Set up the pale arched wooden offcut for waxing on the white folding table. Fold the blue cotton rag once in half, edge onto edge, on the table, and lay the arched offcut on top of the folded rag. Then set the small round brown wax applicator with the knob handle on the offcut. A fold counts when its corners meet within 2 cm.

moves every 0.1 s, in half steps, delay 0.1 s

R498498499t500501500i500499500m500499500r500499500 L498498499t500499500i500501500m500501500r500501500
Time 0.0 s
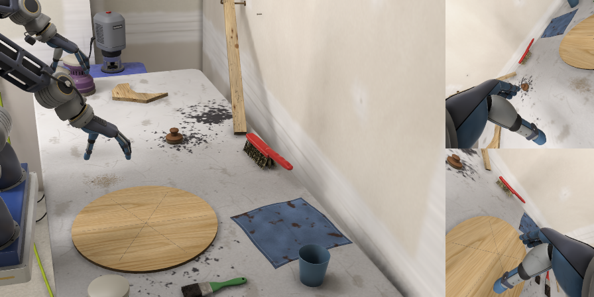C527 R427666563500600500597500524080t513490603i518589604m503590605r489590602e348570519 L385642650500600500403500476081t513510603i518411604m503411605r489410602e309576586

R507502496t500512501i500488501m500488500r500488500 L508504492t500489501i500512501m500512500r500512500
R521506491t500511501i500486501 L526512482500498500500i500514501
R539510486500498500500t500513501i500488501m500488500r500489500 L550520470t500487501i500512500m500512500r500512500
R555514482500496500500t500505500i500496500m500495500 L567526460500496500500t500494501i500501500m500501500
R565518476501496498500t500502500i500501500m500499500r500496500 L577532453t500483500i500507500m500504500r500504500
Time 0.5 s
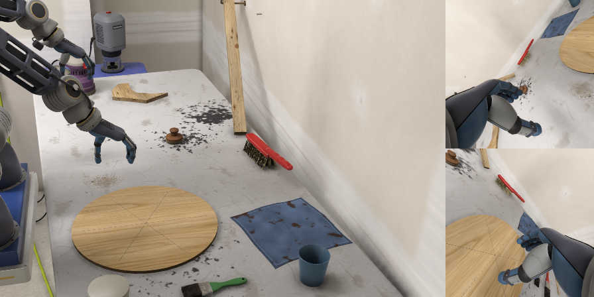C527 R434667561500600500597501525060t513503605i518575606m503577605r490577602e353570520 L393645645500600500403500475061t513498605i518425605m503423605r490423602e312575586

R571520474501496498500t500508500i500496500m500498500 L581536447501496498500t500495500i500504500m500502500
R574520472500496500500t500501500i500501500m500499500 L583536448501496498500t501485499i500511500m500506500
R576520473500496500500t500510500i500495500m500496500r500499500 L583534448501496498500t500506499i500498500m500502500
R576518473501496498500t500498500i500500499m500498500 L583534448501496498500
R574518472501494498500m500499500 L583534448501496498500
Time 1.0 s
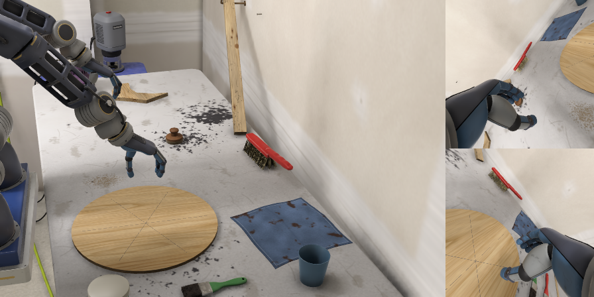C527 R454674554500600500596500529051t513509605i518572606m503574605r490574602e373570522 L416655631500600500404500471046t513488605i518431606m503427605r490426602e327571588

R574518470i500502500 L583534448500496500500
R576518471501496498500 L583534448500496500500t500502500
R574520472501496498500 L583534448501496498500
R574520472500496500500 L583534448501496498500
R574518472500496500500 L583534448501496498500
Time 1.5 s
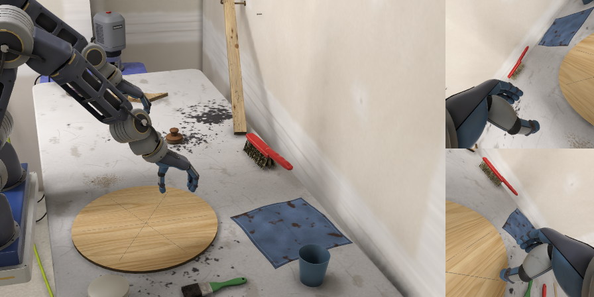C527 R474680547500600500594500533055t513506605i518574605m503573605r490574602e394576516 L439665618500600501406500467055t512495604i518427605m503427605r490426602e350569587

R574518472501496498500 L583534446499496498500
R575520475501494498500 L581534447499494498500
R576520473 L582534450
R574520472500496500500 L583534448500496500500
R573520474501496498500 L582534450500494500500
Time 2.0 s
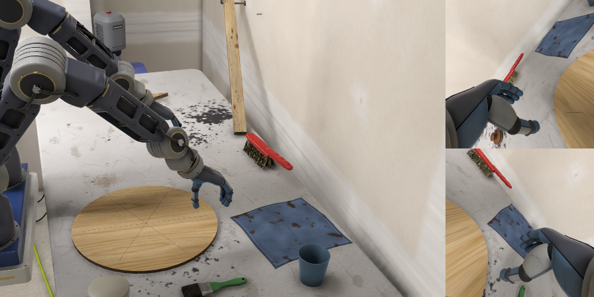C527 R495686540500600500593500537055t513506605i518574605m503573605r490574602e412587502 L462675604501600500407501463055t512495604i518427605m503427605r490426602e374575580

R574520472501496498500 L582534450501496498500
R575520475501496498500 L582534450501496498500
R575520475500496500500 L583536448501496498500
R575520475500494500500 L583536448501496498500
R573520474 L582534450501496498500
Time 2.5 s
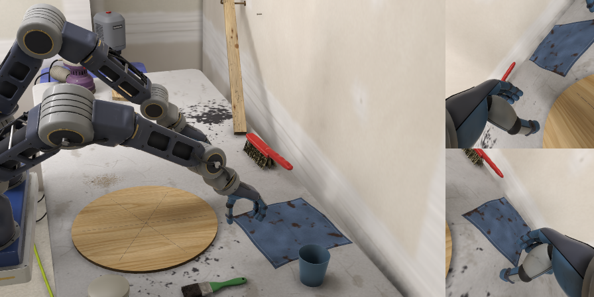C527 R516692533500600501591500541055t513506605i518574605m503573605r490574602e427606489 L485685590501600501409501460055t512495604i518427605m503427605r490426602e395587566

R571522476501496498500 L582534450501496498500
R567526481 L582536452500496500500
R562532486499496498500 L579538455500496500500
R553538494 L572544464
R544542497 L565550474501498498500
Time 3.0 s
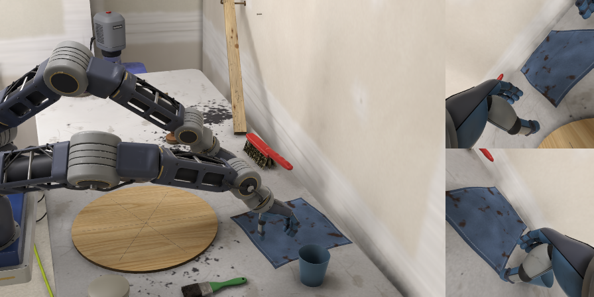C527 R535700527501600500589499545055t513506605i518574605m503573605r490574602e438627486 L507696577501600501410501456055t512495604i518427605m503427605r490426602e411606556

R537542502 L555554488
R529542506 L544556497
R521538506 L532552505
R515530506 L521542508
R507518504 L511526505
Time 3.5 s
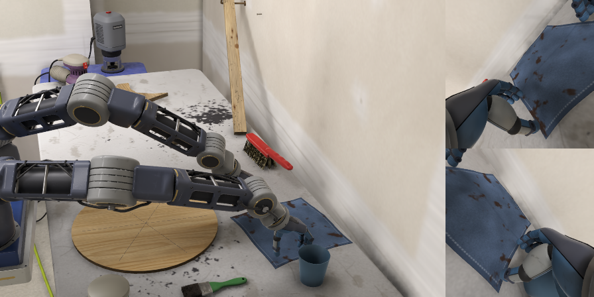C527 R544711528501600500590499545055t513506605i518574605m503573605r490574602e445642492 L520710575501600501411501455055t513495604i518427605m503427605r490426602e423625556

hold
L499500502
hold
hold
R499498502
L498496499
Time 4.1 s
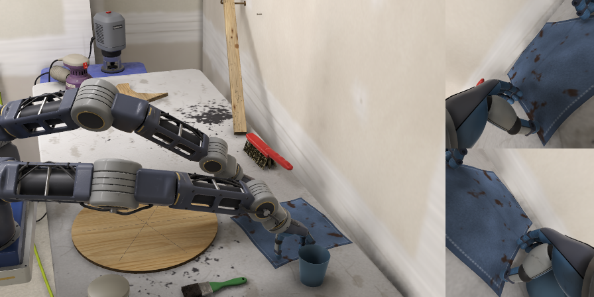C527 R544713529501600500589499545055t513506605i518574605m503573605r490574602e446645493 L521713575501600501411502455055t512495604i518427605m503427605r490426602e424628556

L496494499
hold
hold
hold
R498502501 L499506502
R498512501 L501516504
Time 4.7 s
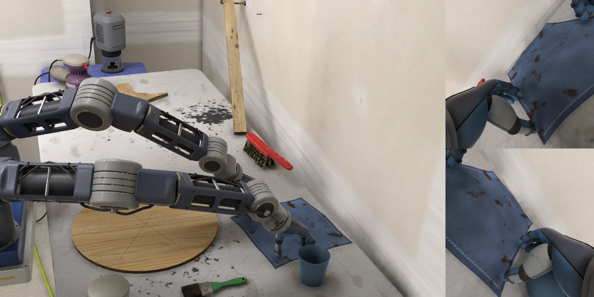C527 R544713529501600500589499545055t513506605i518574605m503573605r490574602e446645493 L521713575501600501410502455055t512495604i518427605m503427605r490426602e424628556

R499518502500498500500 L501520504
R499516502 L499514502
R498514501 L498504499
R496512501
R496510501
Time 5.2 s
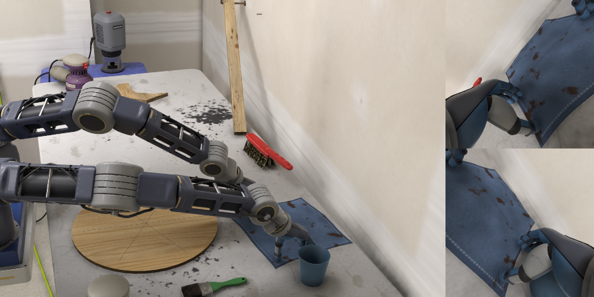C527 R545716529501600500589499545056t512504604i518574605m503573605r490574602e447647494 L521716576501600501411502455056t512495604i518427605m503427605r490426602e425630557

R496508501 Lt501499501m500499500
Rt500502500
R496506499m500501500
Lt501498500
hold
Lt501497500i500502500m500501500r500507500
R492506500 L492504498t501492500i500505500m500503500
R482504497500502500500t500502500 L486502496t501491500i500506500m500504500r500506500
R477504494 L480502497501502498500t500493500r500504500
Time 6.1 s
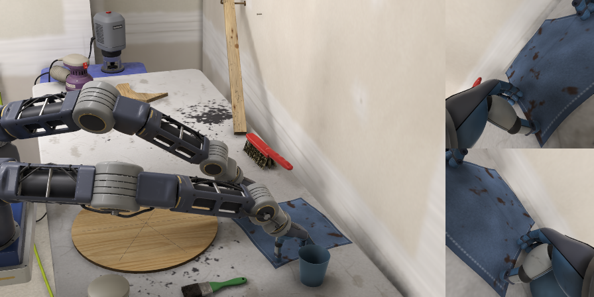C527 R544716529501600500589499545055t512506604i518574605m503574605r490574602e447646494 L521715576501600501411501455053t512494605i518429605m503427605r490431602e425630557

R475504493501502498500 L480504497i500503500m500504500r500504500
R475504493502504499500t501499500 L480504497500502500500i500503500m500504500r500505500
R474504495t502498500m500499500 L478504496500502500500m500504500r500505500
R475504493500502500500t502497500 L478502496500504500500t500501500i500502500m500504500r500505500
R475506493500502500500 L480504497i500502500
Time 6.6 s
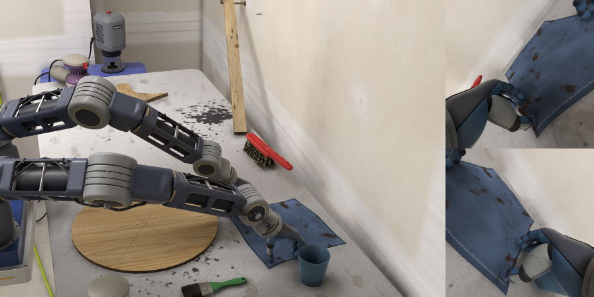C527 R539716528502600501590498543053t512508604i518574605m503574605r490574602e444640490 L517715575501600501410502457038t513485604i518435605m504433605r490437602e423626555

R480506497500502500500t501496501 L484504498m500502500r500503500
Lt500501500i500502500m500502500
R494506498 Lr500502500
Rt501497500 Lm500502500
Rt501497500 Li500501500
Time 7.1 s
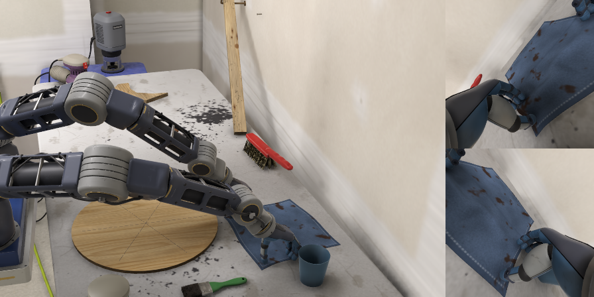C527 R536715527501600500591498542055t513506605i518574605m503573605r490574602e443636489 L514715574502600501409502458034t513484604i518438605m504437605r490442602e422624555

Rt500502500i500498500m500499500r500494500 Lr500501500
Rt500508500i500495500m500497500 Lm500501500
R494496498t500512499i500493500m500496500 L496494501t500501501i500501500r500501500
R494482498t500511499r500498500 L494482500
R500468500i500496500m500496500r500496500 L498468499
R507462504t500490500i500506500m500503500r500506500 L502462501t500510500i500488500m500489500r500486500
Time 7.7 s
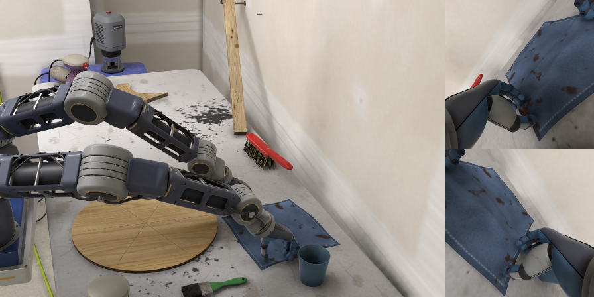C527 R535714527501600500591499542041t513515604i518567605m503570605r490568602e442635488 L514714574501600501409501458034t513485605i517439605m504438605r490444602e421623555

R522472512500498500500m500504500 L516470509500498500500
R527486516 L523484515r500488500
R516496509500498500500t500496500 L514496510500498500500m500496500r500492500
R503496503
Lr500497500
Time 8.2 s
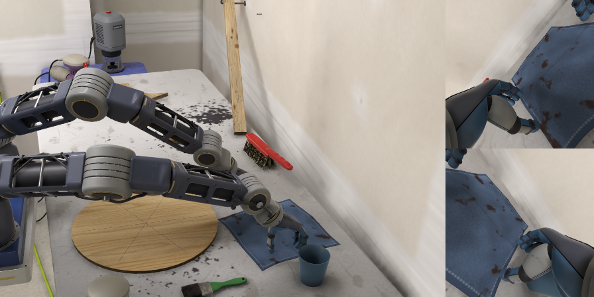C527 R540709529501600500590499543055t513506604i518573606m503573605r490574602e444637491 L517709576501600501410501457055t513494605i518427605m504427605r490429602e422622557

R500498500 L500498500
R511498505 L509498505
R525500515500498500500 L522502512500498500500
R534504522500496500500 L532508519500496500500
R540510521500496500500 L537512518501496498500
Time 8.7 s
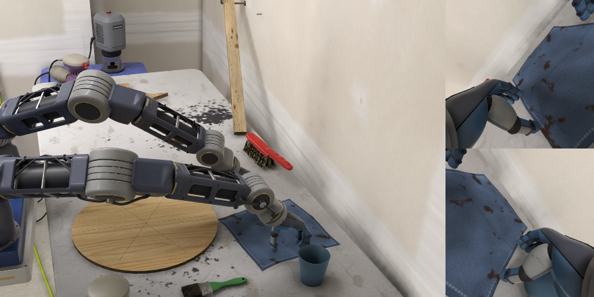C527 R543709530501600501590499544055t513505604i518573605m503573605r490574602e445640494 L520709577501600501410501456056t513495605i518427605m504427605r490426602e423624558

R534516520 L531514517
R523518515 L522516512
R512510508 L511512507
hold
R498498499
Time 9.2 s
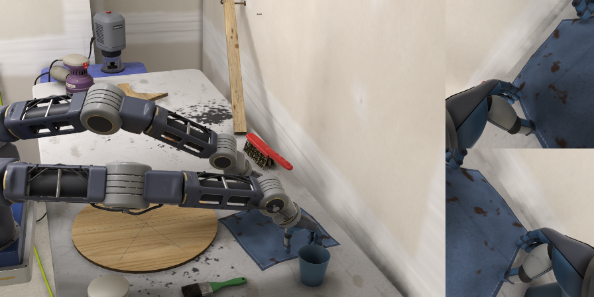C527 R551713535501600501589499545055t513505604i518573605m503573605r490574602e450653505 L527713581502600501411502455056t513495605i518427605m504427605r490426602e428634562

R498498499
hold
hold
R498504501 L498504499
R498514501 L498512499
R498518499 L498512501
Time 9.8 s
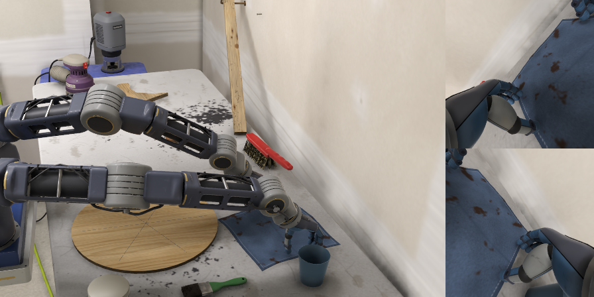C527 R551714535501600501589499545055t513505604i518573605m503573605r490574602e450653505 L527713581502600501411502455056t513495605i518427605m504427605r490426602e428634562

R498514499 L499504502
R496512501
R496512501t499501500 L498502499
R496510499
R496508499t499502500 L498502499
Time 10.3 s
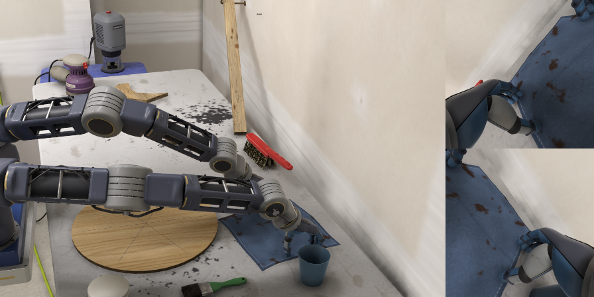C527 R551716535501600501589499545056t513504604i518573605m503573605r490574602e450655506 L527715581502600501411502455056t513495605i518427605m504427605r490426602e428635562

hold
Lt500499500
hold
Rt499502501m500501501
Rt499506501i500497500m500497501r500497500 Lt500496500i500503500m500504500r500503500
Ri500496500m500495500r500495500 Lt500495500i500505500m500505500r500504500
Rt500504500i500496500 Lm500505500r500505500
R496508499i500495500m500495500r500495500 L498504501t501495500i500505500m500505500r500505500
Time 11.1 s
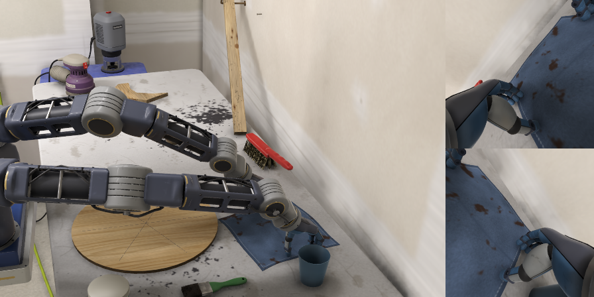C527 R551715535501600501589499545052t513505605i518570605m503570605r490571602e450655506 L527715581502600501411502455051t512494604i518430605m504430605r490429602e428635562

R496506501501498498500i500495500m500495500r500495500 Lt501495500i500505500m500505500r500505500
Rt500504500i500495500m500495500r500495500 Li500505500m500505500r500505500
Rt500505500i500495500m500495500r500495500 L498502501t500499500i500505500m500505500r500505500
R498506499i500495500m500495500r500495500 Li500505500m500505500r500505500
Rt500505500i500494500m500495500r500495500 Li500505500m500505500r500506500
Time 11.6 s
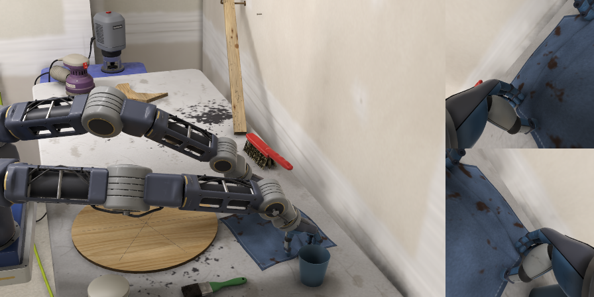C527 R551715535501600501589499546044t513506605i518563606m503563605r490563602e450654505 L527715581502600501411502455042t512492604i517438605m504437605r490436602e428635562

Rt500506500i500494500m500495500r500495500 Li500505500m500505500r500506500
Ri500494500m500495500r500495500 Li500506500m500505500r500506500
Rt500501500i500494500m500495500r500495500 Li500506500m500505500r500506500
Ri500494500m500495500r500495500 L498504501i500506500m500505500r500506500
Ri500494500m500495500r500495500 Li500506500m500505500r500506500
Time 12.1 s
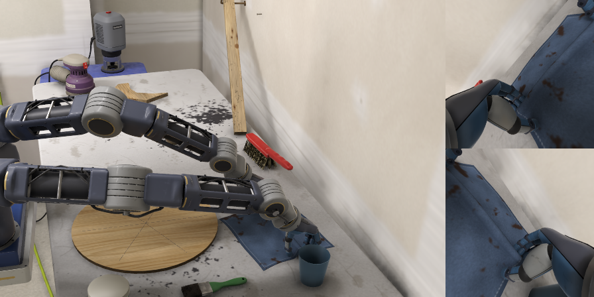C527 R551715535501600501589498546034t513508604i518555606m503556605r490556602e450655505 L527715581502600501411502455034t512492604i517446606m504445605r490446603e428635562

Ri500494500m500495500r500495500 Li500506500m500505500r500506500
Ri500494500m500495500r500494500 Li500506500m500505500r500506500
Ri500493499m500495500r500494500 L496504499i500506499m500505500r500506500
Ri500493499m500495500r500494500 Li500507499m500505500r500506499
Ri500494499m500495500r500494500 Li500506499m500505500r500506499
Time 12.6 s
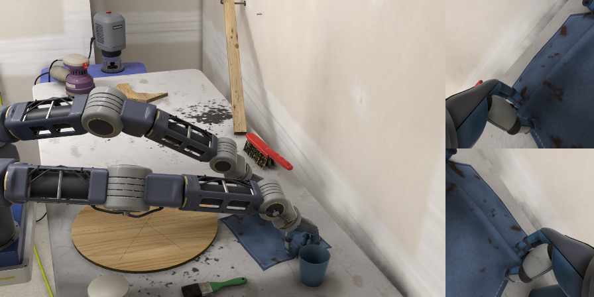C527 R551715535502600501589498546026t513508604i518545605m504548605r490547603e450655505 L527715581502600501411502455026t512492604i517455605m504453605r490455603e428635562

Ri500495499m500495500r500494500 Lm500505500r500506500
Ri500496499m500495500r500494500 L498502501i500504499m500505500
Ri500497499m500495500r500495499 Lm500504500
Rt500505500i500499500m500497500 Lt500495500i500501500
Rt500513499m500500499 Lt501487500i500501500
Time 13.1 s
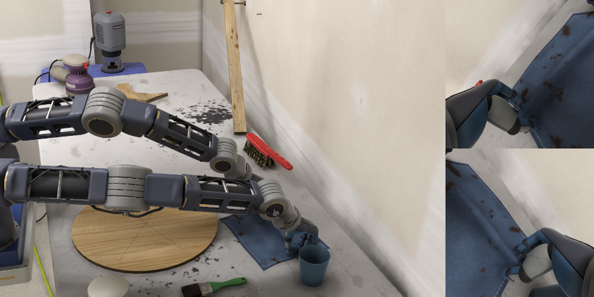C527 R551716535502600501589498546018t513508604i518539604m504540605r489539602e450655505 L527715581502600501411502455019t512492604i518461604m504460605r489461603e428636562

Rt501520498i499496499m500499499 L496504501t501480498i499504498m500502499
Rt501523496i499492496m500496498 Lt502477496i499509496m500504498
Rt501518496i499492496m500495498 Lt501482496i499508496m500506498
Rt501512497i499493497m500495499
Lt501488497
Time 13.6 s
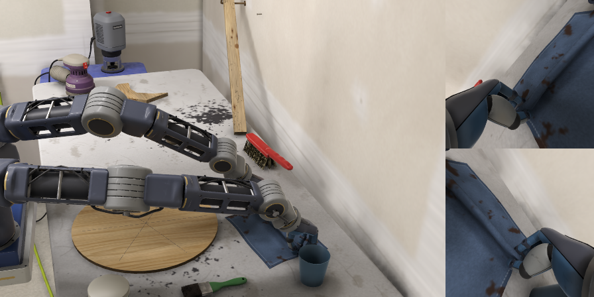C527 R551716534502600501589498546000t513524603i518536603m503537604r490538602e450655505 L527716581502600501411502455000t513475603i518464603m503465603r490461602e428635562

Rt501513497m501497499 Lt501487497
hold
Rt501514497
Lt500487496
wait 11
R498486501 L498484499
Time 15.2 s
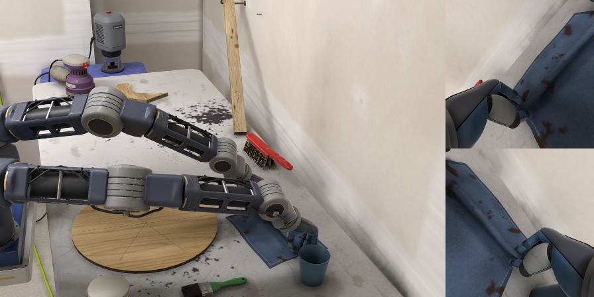C527 R551716534502600501589498546000t513525604i517537604m503536604r490538602e450655505 L527716581502600501411502455000t514474603i519463604m503465604r490461602e428635562

R497466503501500498500 L500464500
R503444505504500495500 L508444502502500494500
R511436507505500491500 L513436506505500489500
R520432510509500484500t501513496 L520432510509500484500
R525432515510500480500 L525430513510500480500
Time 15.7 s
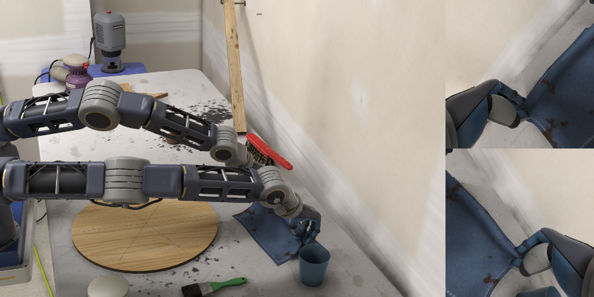C527 R553704536507600503589493546000t513526604i517538604m503536604r490538602e449649504 L530704582507600504411508455000t514473603i519463604m503465604r490461602e427631562

R527430514510500478500 L527432516510500478500
R527432516510500478500 L527434516510500480500
R522444512509500482500 L524444513509500484500
R516460511508500488500 L516458511508500488500
R507478506 L507478506505500491500
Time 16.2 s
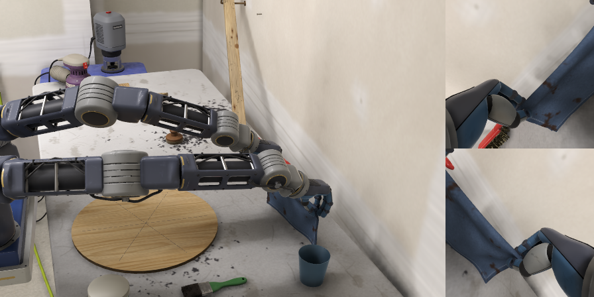C527 R561688540524596512585473544000t513526604i517538604m503536604r490538602e449645505 L538688586524596512414527456000t514473603i519463604m503465604r490461602e425628560

R499492502 L501492502
R498496501501500498500
L498498499
hold
hold
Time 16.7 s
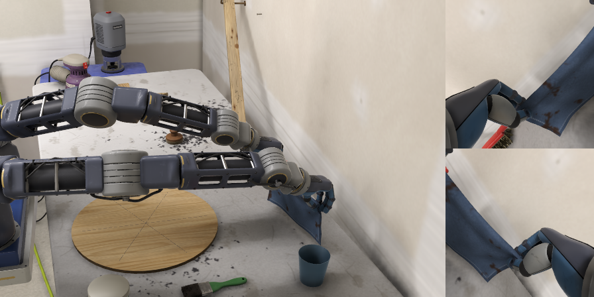C527 R562686540526596514585471544000t513526604i517538604m503536604r490538602e449645505 L538686586526596513415530457000t514473603i519463604m503465604r490461602e425628559

hold
hold
R496496501
hold
R496496499
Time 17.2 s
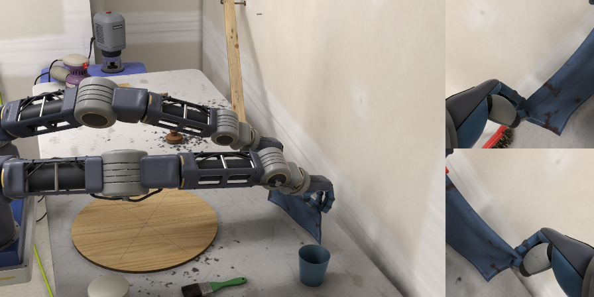C527 R561686541526596514585470544000t513526604i517538604m503536604r490538602e449645505 L538686586526596513415530457000t514473603i519463604m503465604r490461602e425628559

hold
hold
hold
hold
hold
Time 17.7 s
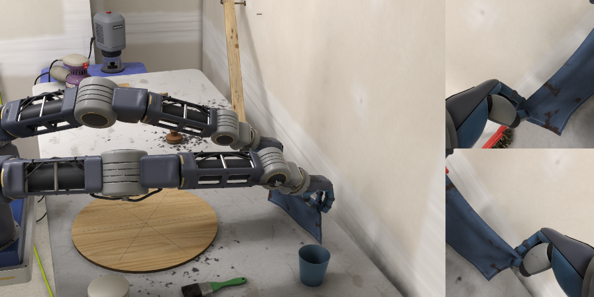C527 R561686540526596514585470544000t513526604i517538604m503536604r490538602e449645505 L538686586526596513415530457000t514473603i519463604m503465604r490461602e425628559

hold
hold
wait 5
Le501506496
Le501512490
hold
